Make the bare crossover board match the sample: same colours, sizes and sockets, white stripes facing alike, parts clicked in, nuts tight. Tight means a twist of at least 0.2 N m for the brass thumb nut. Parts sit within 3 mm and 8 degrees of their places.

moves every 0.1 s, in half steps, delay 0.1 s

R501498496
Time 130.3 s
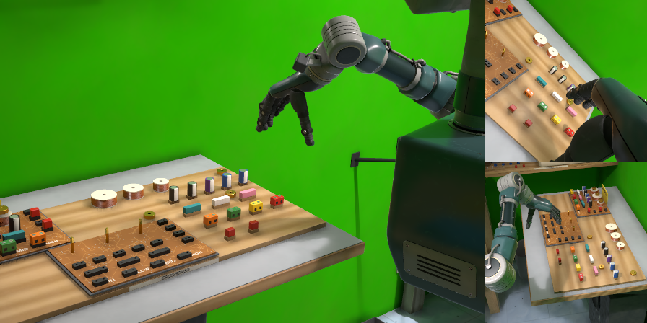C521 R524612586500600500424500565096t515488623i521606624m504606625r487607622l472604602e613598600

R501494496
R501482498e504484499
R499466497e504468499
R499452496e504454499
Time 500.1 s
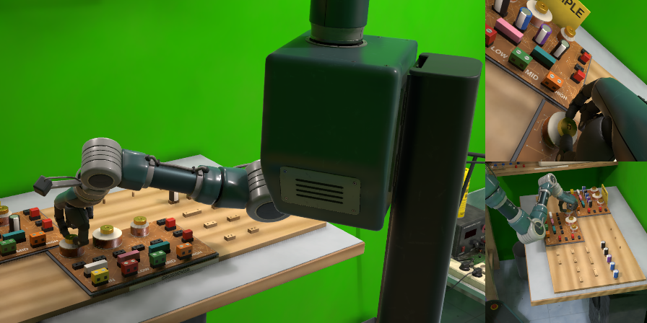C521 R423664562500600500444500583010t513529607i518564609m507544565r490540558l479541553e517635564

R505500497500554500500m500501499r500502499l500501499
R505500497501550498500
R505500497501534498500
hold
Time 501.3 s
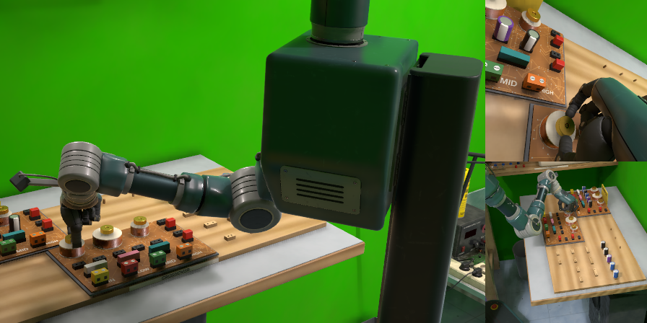C521 R424664563500600501475499597013t513527607i518566609m507545563r490542556l478542551e510635557

R499500497500452500500t502494500i499507499m500499506r500497503l500500503
R500498500500446500500t503496499i499505499m500498507r500498506l500499504e536488550
R502498501500446500500t503498499m500499507l501498506
R501498498500450500500m500500506l501497504
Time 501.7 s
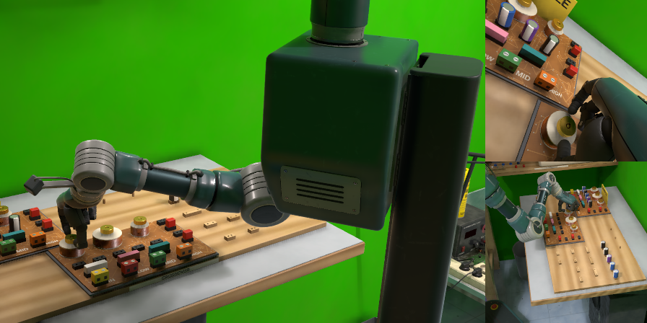C521 R424664563500600501448500585022t514521607i517573608m507544568r490540559l478542554e516635563

R501500496500456500500t502500500i500499500r500500502l500499502
R499500496499472502500r500500502l500500502
R501500498r500500502
Rr500500502
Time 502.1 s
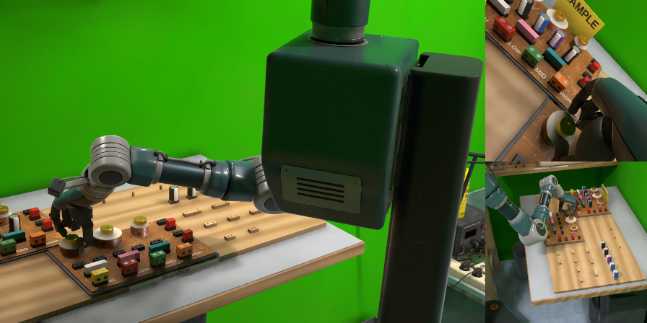C521 R424664563500600501425499566022t516521606i517572608m507544574r490540563l478539558e521632570

Rr500500502
Rt500503500i500497500
R502500501t501505500i501495500l501499500
R502500501500502500500i501495500
Ri500495500
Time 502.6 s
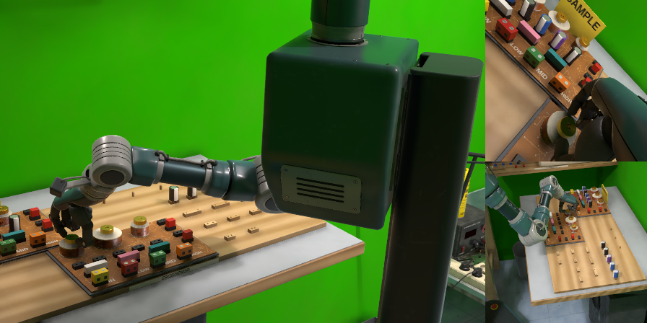C521 R423664563499600500425499566018t517523606i517570608m507544574r490540566l479539559e521632571

R501500498500504500500t500502500i500495500
Rt500502500i501495500
R501498496500504500500t500498500i501495500
R501498496500504500500t500502499i501497498
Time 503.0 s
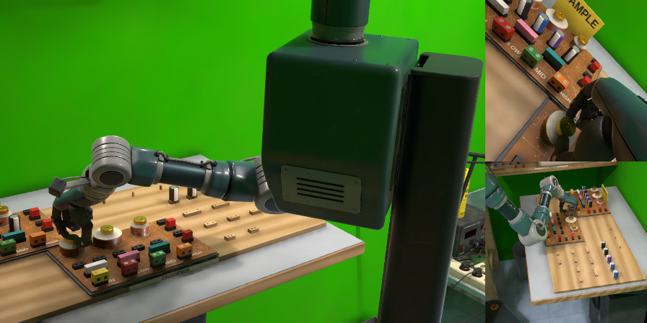C521 R424665563499600500426499567013t517526606i518564608m507544574r490540566l479539559e521632570

R501500496500506500500t501510496i502491495m500500498r500501498l500501498
R504500495500508500500t502517494i503485491m500500497r500500497l500500497
R503498497500510500500t502517493i503484491m500500497
R501498496500518500500t502518492i503481490m500500497r500500497l501500497
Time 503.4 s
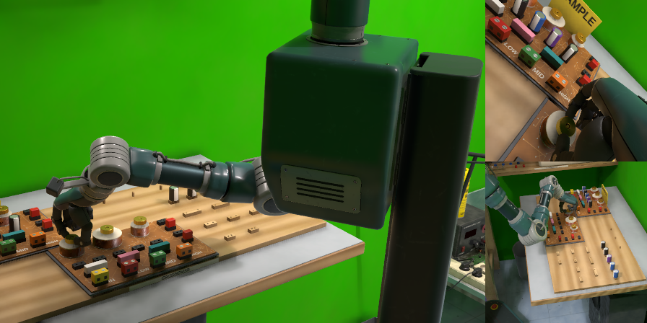C521 R424665563499600500429500570011t517528606i519564608m507544572r490540564l479539558e521633569

R500500494500528500500m500500497r500500497
R499500496503538499500i499481489m500500497l501501498
R503500497501544498500m500500497r500500497l500500498
R503500497500546500500e468504469
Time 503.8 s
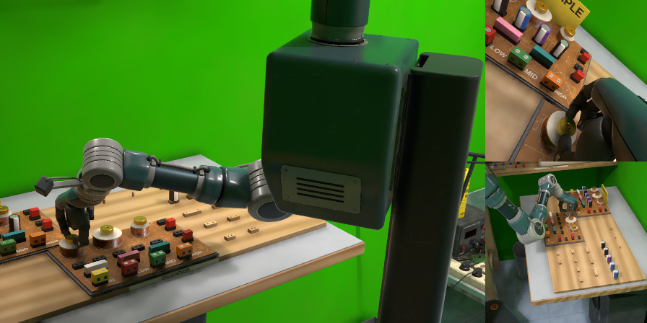C521 R424664563500600500443500582010t514528607i517564608m507544568r490540561l479539555e517634564

R501500496500544500500t506518491m500500497r500501497l500500498
R503500497500544500500
R503500497501542498500
R505500497501528498500t508517491m500501498r499501499l500501499
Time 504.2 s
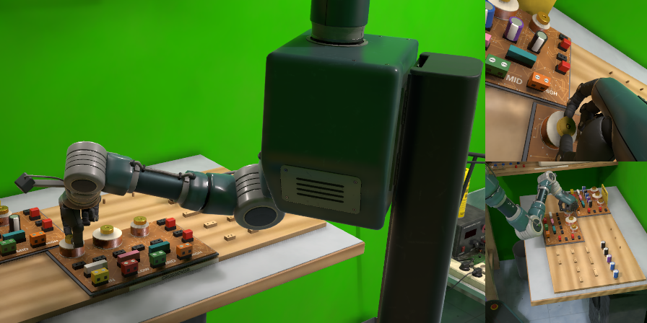C521 R424664563499600500470500596010t513529607i520564609m507544565r491540558l479540552e511635558

hold
R505500497500504500500
Rt511518491r500501499l500501499
Rt508514494i500484491
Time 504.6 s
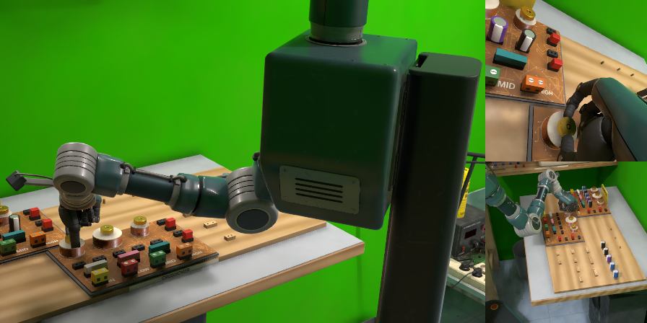C521 R424664563500600500482500598010t511529607i521564609m507545563r490541557l478541551e508635555

R505496497t503505498i499494498
R503490497t500499500i501500500r500499501l500499501
R503480497t500498500i501501500
R503464499t500497500i501502499
R505446504500498500500t499497500i500503500
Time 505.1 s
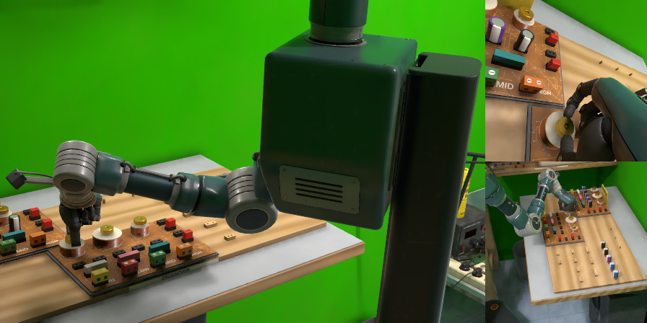C521 R424663563500600500482500598011t511528607i521564609m507545563r490541557l478541552e508635555

R512436514500496500500t502493501i498508499m500499505r500500502l500500503
R529444545500490500500t503495500i497507499m500498507r500499506
R549462575500484500500t505497499i497505499m500498508l501499503e551490569
R563482596500480500500i497501500m500500506r500500503l501498503e579490580
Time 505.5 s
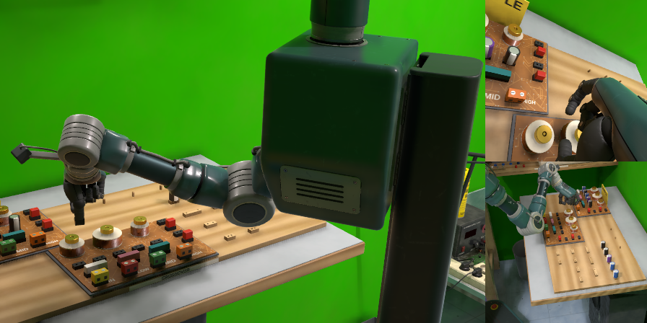C521 R427652567500600500479500598020t513522608i519571608m507543567r490540560l478540554e508633560

R569492604500478500500r500500502l501499503e592486578
R568496606500476500500t501500500i499500500m500501502r500500502l501499502
R568496606500476500500r500500502l500500502
R568498602502476501500r500500502
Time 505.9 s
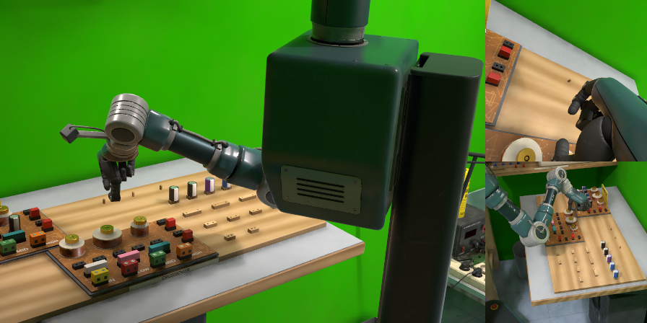C521 R440649588500600500464500593021t516522606i517572608m507543573r490540564l479539557e527631575

R568500602502476501500m500500501
R566498601500476500500l500501501e597450551
R562496600500478500500e588446546
R555496589502482501500
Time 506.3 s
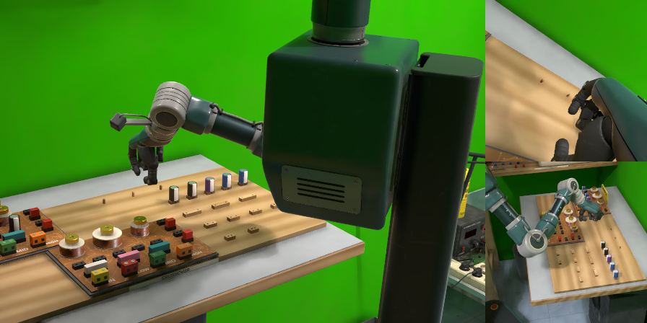C521 R454649610500600500449500586021t516522606i517573608m507544574r490540566l478539559e547623587

R549498577502488501500
R536496556500492500500
R527496540500494500500
R515498520
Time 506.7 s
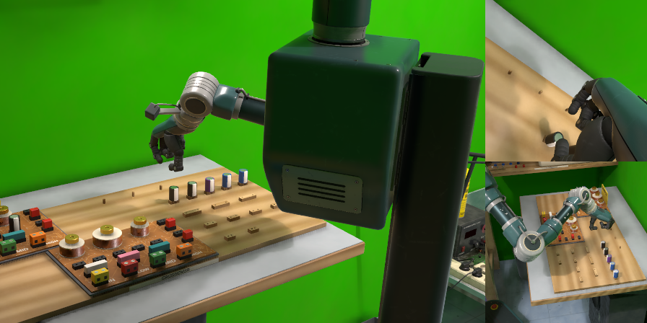C521 R463649626500600500440500580021t516522606i517573608m507544574r490540566l478539559e560615592

hold
hold
hold
hold
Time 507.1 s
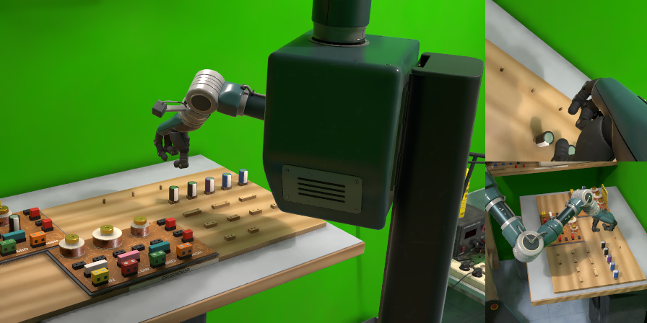C521 R465649629500600500439500579021t516522606i517573608m507544574r490540566l478539559e561613593

hold
Rt501498504i500503505m499500504
Rt501490513i501514514m499502521
Rt501478517i503525516m498523542
Rt500471512i504527510m500555545
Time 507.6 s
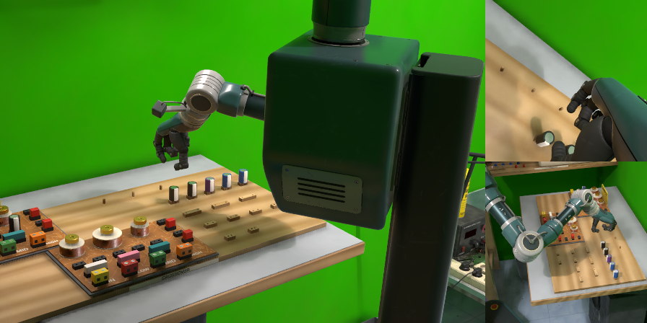C521 R465649629500600500439500579032t517516615i517582619m506543588r490540566l478539559e561613592

Rt501476504i505515503m500554529
Rt498488500i505504501m502536510
Rt498495499i503503500m501518500
Ri502503499
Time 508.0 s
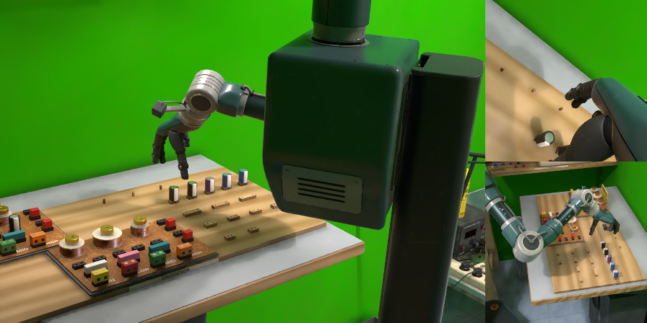C521 R465649629500600500439500579096t517489623i523603625m506599626r490540566l478539559e561613592

R501500498t499503501i501496500m500499499
R503508499t499509501i500489501m500490499
R506520500t500511501i500490500m500489500
R506528500t500512501m500489500
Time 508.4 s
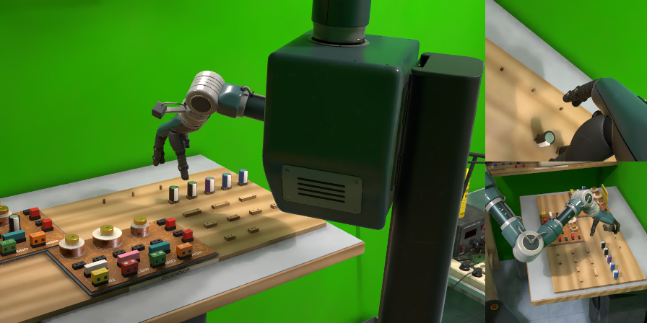C521 R465650629500600500439500579088t515494625i523595627m506598625r490540566l478539559e561613592

R506532500t500511500i500493499m500488500
R503532499t500511500i500490500m500488500
R503530499t500510500i500489500m500488500
R503530499t500510500i500489500m500488500
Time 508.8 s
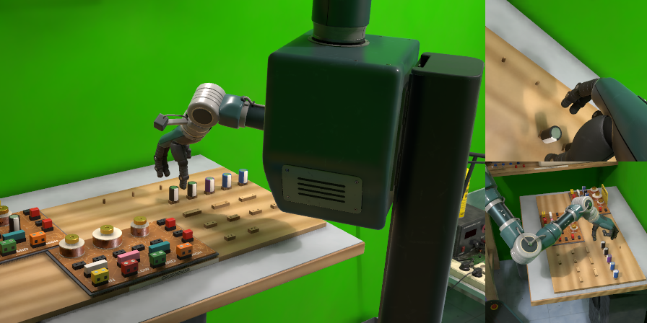C521 R466657630500600500439500579061t515508625i523585626m506584625r490540566l478539559e562615590

R503530499t500510500i500489500m500488500
R501530496t500509500i500493500m500495500
R501526496t500509500i500494500m500496500
R501516496t500502499i500497499m500497499
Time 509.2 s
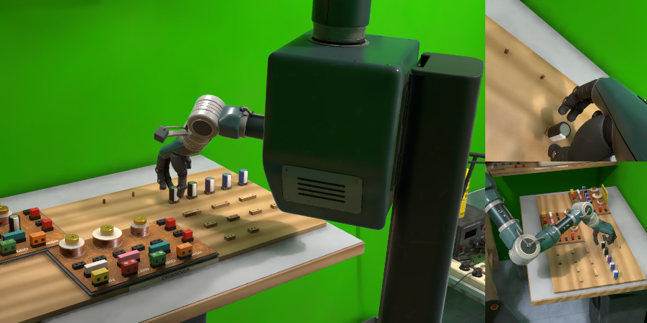C521 R466663630500600500439500579039t515519625i523573626m506572626r490540566l478539559e562618589

Rt501513497i499490498m500491497r500501498l501500498
Rt500502500i500498500m500499500r500501500l501500500
Rt501511498i500495499m500497499r500500499l500500499
Rt499496501i501504501m500504502r500500501l500500501
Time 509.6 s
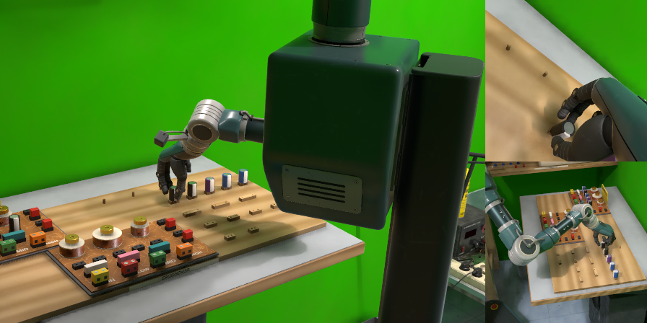C521 R466665630500600500439500579025t516527624i523567625m506567624r490541565l479539559e562619588

R503496499
R504494501
hold
hold
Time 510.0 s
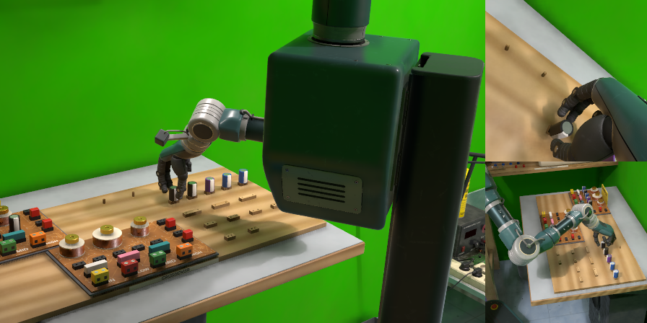C521 R467664630500600500439500579030t515524624i524570625m506570626r490540566l479539559e562618588

hold
R501498496t500505500i500495500m500494500
hold
Ri500494500m500494499
Rt500504500i500494500m500494499
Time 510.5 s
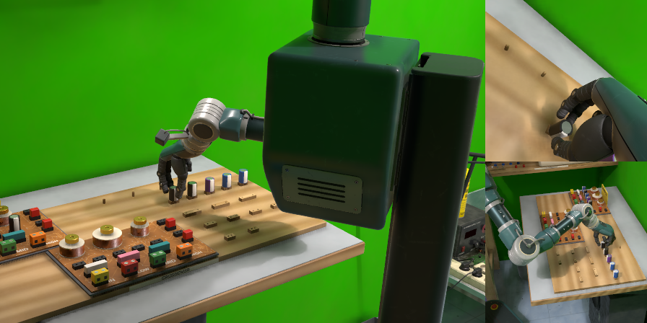C521 R467664630500600500439500579022t515528624i524566626m506565626r490540566l479539559e563618588

Ri500494500m500495500
Rt500503500i500494500m500496500
Rt500503499i499498499m500499499
Rt501512497i499495498m500496498r500500498l500500499
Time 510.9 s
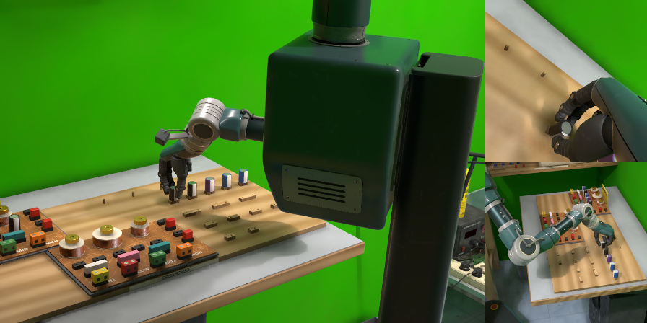C521 R467664630500600500439500579017t515529625i524560626m506561626r490540566l479539559e563618588

Rt502520493i498492496m500493496r500500497l500500497
Rt502515496i499493498m500494498
Ri499492498m500493498r500500497
Rt501513496m500493497r500500497l501501498
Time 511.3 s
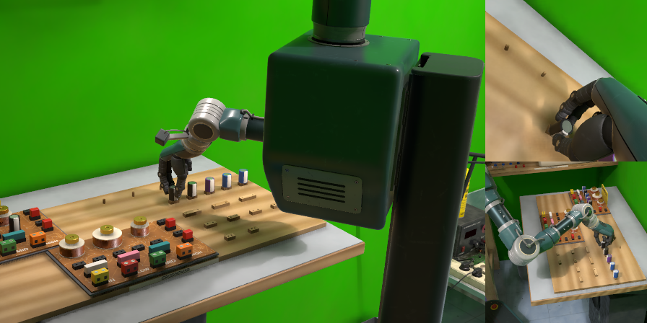C521 R467664630500600500439500579014t515531624i524561625m506561625r490540563l479540557e563618588

Ri498491497l501501498
R501496498t501514496i498492497r500500497l501501498
R501490496l500500498
R501478496r500501497l500500498
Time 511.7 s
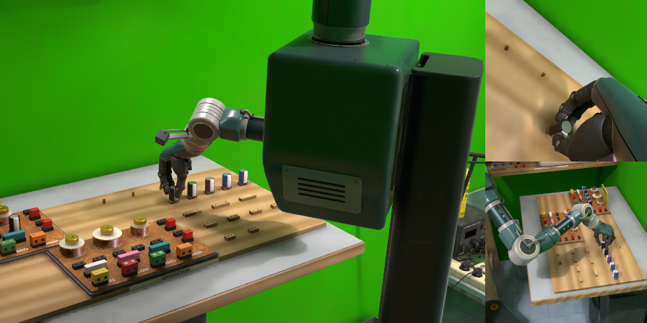C521 R467664630500600500439500579014t515531624i524560625m506560625r490540560l479541554e563618588

R502462494
R500442494l500501498
R493438470r499501498
R481450431e488498505
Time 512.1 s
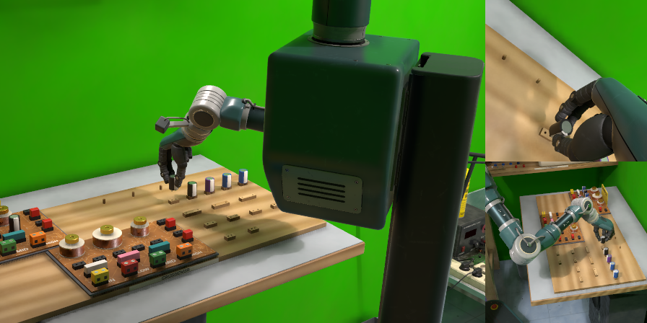C521 R467655629500600501439499579014t515531624i524560625m506560625r490541557l479541552e563616590

R472472392t501516495r499501499e479516493
R472488373t502518494i498491497m500492497r500501499
R477496364t502520493i498490496
R486498363t502521493m499491496
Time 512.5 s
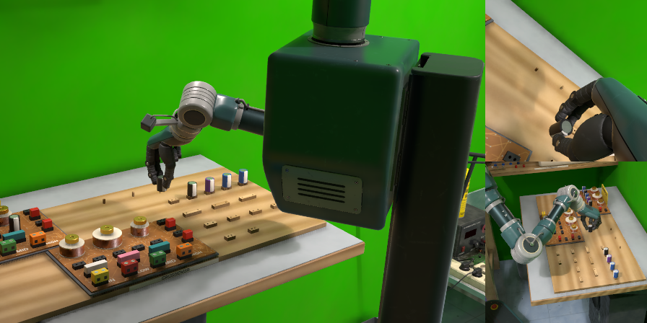C521 R461650608500600501439499579014t515531624i524560625m506560625r490542556l478541551e559619589

R495498366498498499500t502520493i498489496r500501500
R506498372
R508510391
R507530420
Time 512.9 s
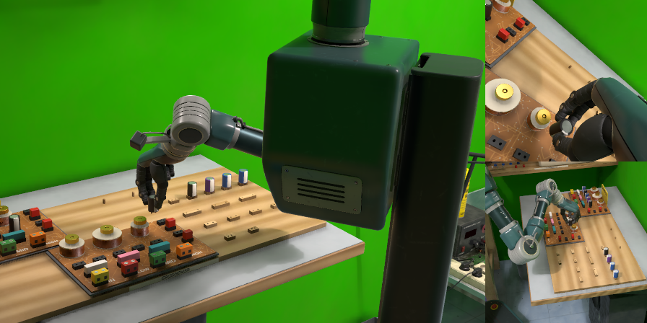C521 R461650581500600500439499579013t515532624i524560625m505560625r490543556l478541551e553627581

R505546453
R504546480
R504534495
Re510496503
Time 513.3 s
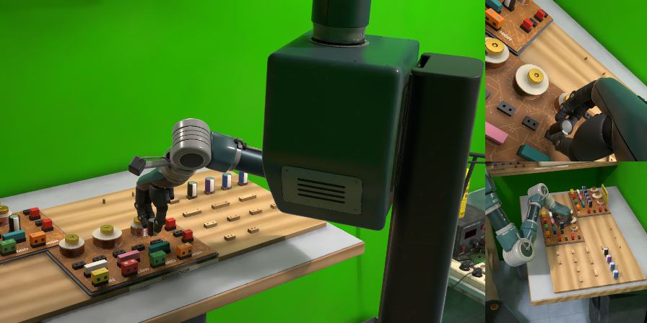C521 R461658573500600500439500579013t515532624i524560625m505560625r490543556l478541551e554632575

hold
R501498498
hold
R503500497499498502500
R510500501499498504500
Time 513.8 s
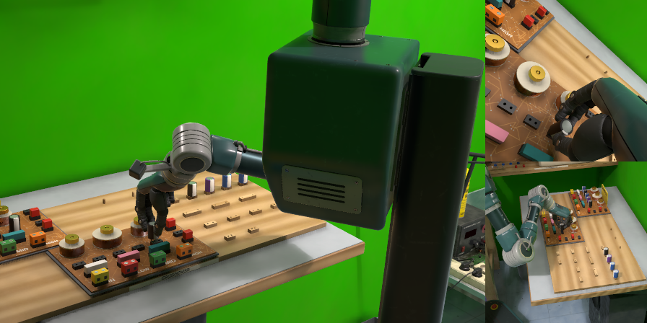C521 R461659573500600500438500579013t515532624i524560625m505560625r490543556l478541551e555632575

R512498502500498506500
R506498500501500504500
hold
hold
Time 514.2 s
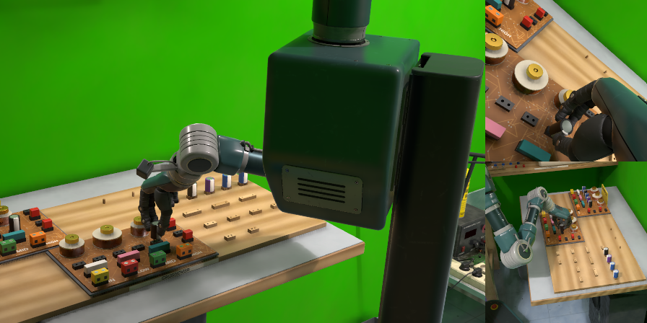C521 R463659573497600500438498578013t515532624i524560625m505560625r490543556l478541551e558631576

R501498498
hold
R503500499498500499500
R503502497
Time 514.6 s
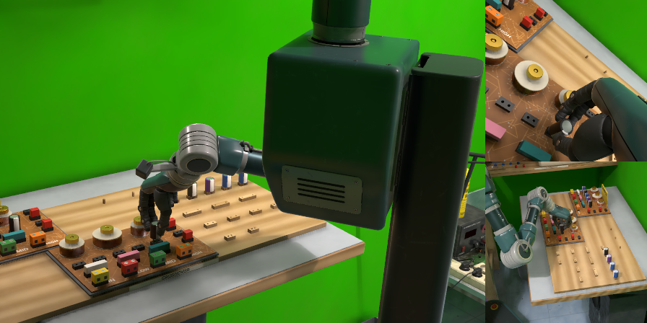C521 R463659573497600500438498578013t515532624i524560625m505560625r490543556l478541551e558631576

R503504499
R502506501
R502510501
R503512497
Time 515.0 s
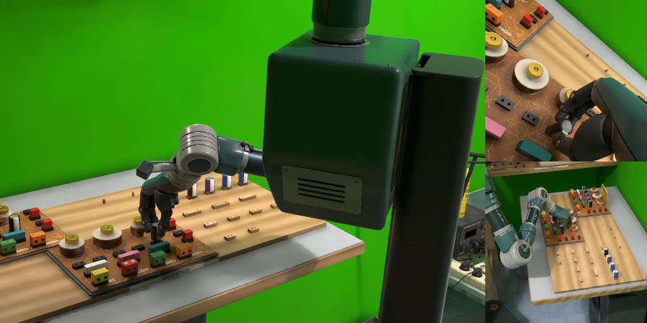C521 R463660574497600499438499578013t515532624i524560625m505560625r490543556l478541551e559631576

R501510496
hold
hold
R501510496
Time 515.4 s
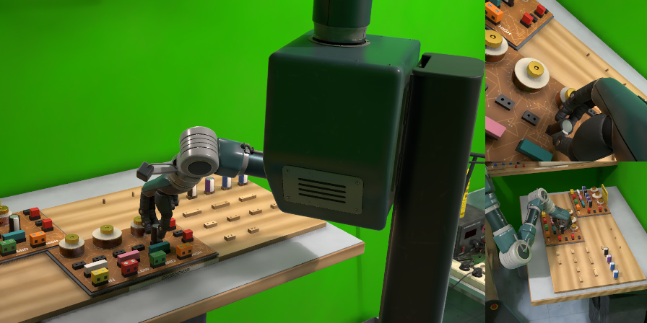C521 R463661574497600499438499578013t515532624i524560625m505560625r490543556l478541551e559631576

R501514496
R501518496
R501516496
R501516496
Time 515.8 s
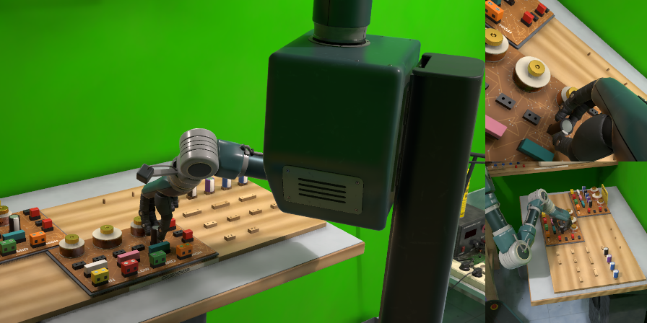C521 R463662574497600499438499578013t515532624i524560625m505560624r490543556l478541551e559631575

hold
hold
R501508498t501510497i499494498m501496498
R503500499t500500501i500500501m500499500
R503496499t500499500i500501500m500501500
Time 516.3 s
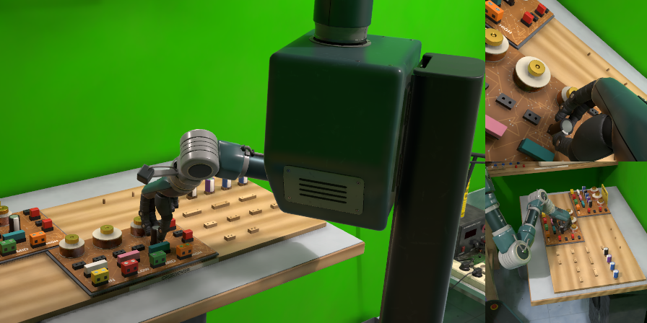C521 R463662574497600499438499578013t515532624i524560625m505560624r490543556l478541551e559631575

R503492497t500499500i500502500m499502500
R503480497t500499499i500502499m500503500
R502466501t500498500i500502500m500503500
R500458519t500494500i500507499m500507500r500498503l500499501
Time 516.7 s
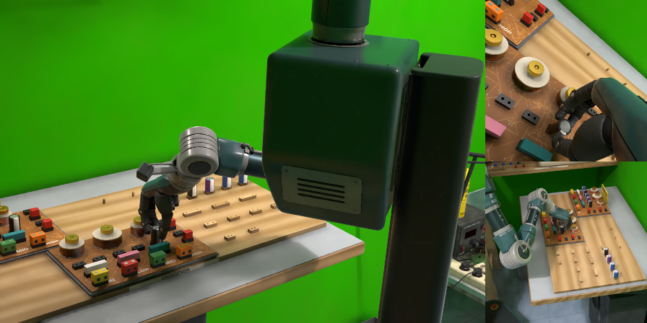C521 R463661574497600499438500578018t515529624i525563625m505562624r490543556l478541551e559631576

R498456546i499507500m501506501r500497504l500498505e500472534
R501472580m501505501r500498506e512460542
R505490607501502498500i499502500l500499503e526454544
R515500623l500500502e536452539
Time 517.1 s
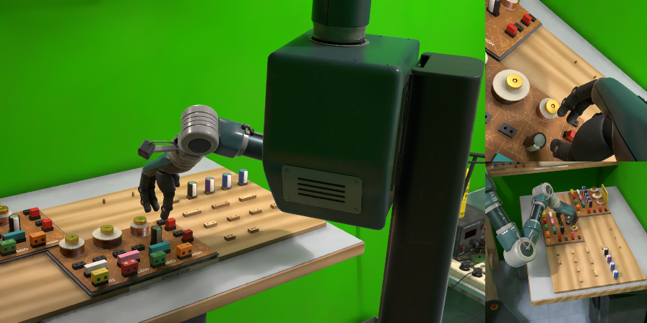C521 R463653583497600499438499578030t515524624i524570625m506568625r490540560l478540555e559626581

R524496628m500501500r500500502
R534496627502500501500r500500502l501500502
R543496626503500499500r500500502
R551496622503502499500r500500502l501500502
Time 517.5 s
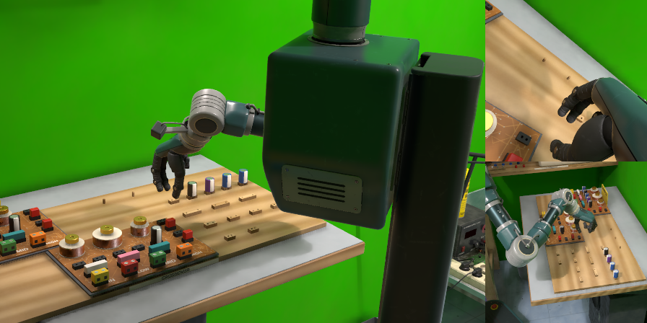C521 R467653609498600499438500579031t515523624i524570625m506570625r490540563l478539557e566616589

R557496615503502499500r500500502
R564500607
R565508597l500500501
R550530571
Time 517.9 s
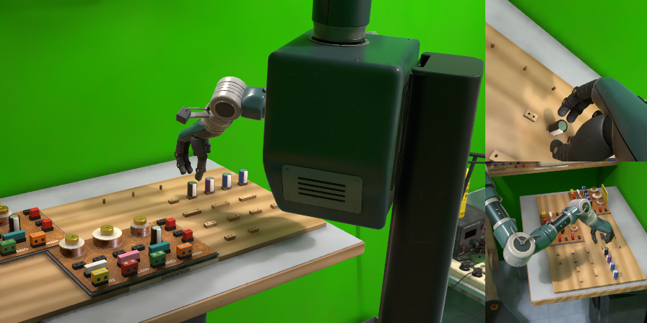C521 R479653634500600499439500579032t515523624i524570625m506570625r490541566l479539559e575607592

R529552541503502499500
R512558514
R503544503
R501524498
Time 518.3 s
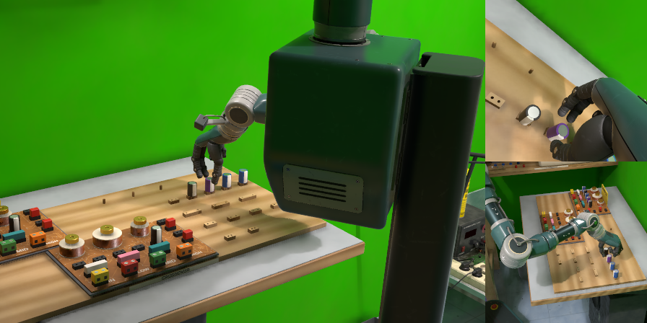C521 R486661645500600500439500579032t515523624i524570625m506570625r490541566l479539560e577607591

hold
R501500496
hold
R501498496
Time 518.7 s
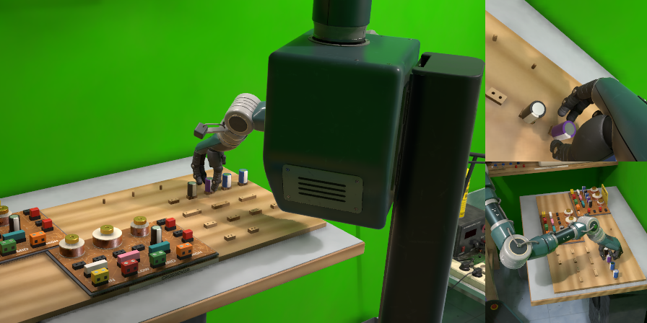C521 R486665645500600500439500580032t515523624i524570625m506570625r490541566l479539560e576609590

R505494497
R506492500
hold
R503496499
hold
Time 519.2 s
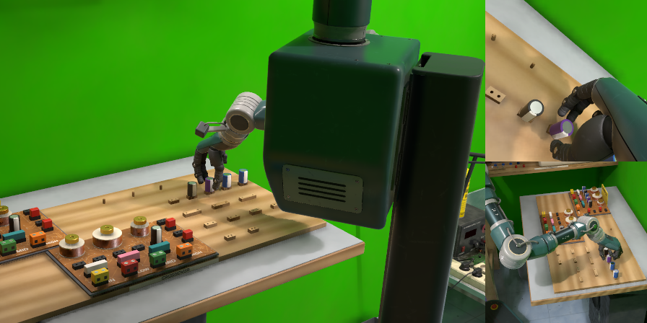C521 R486664645500600500439500580032t515523624i524570625m506570625r490541566l479539560e577608590

hold
Rt500502501i500499501m500497500
Rt500504501i500497501m500495500
Rt500504500i500496500m500495500
Rt500506500i500494500m500495500
Rt500506500i500494500m500495500
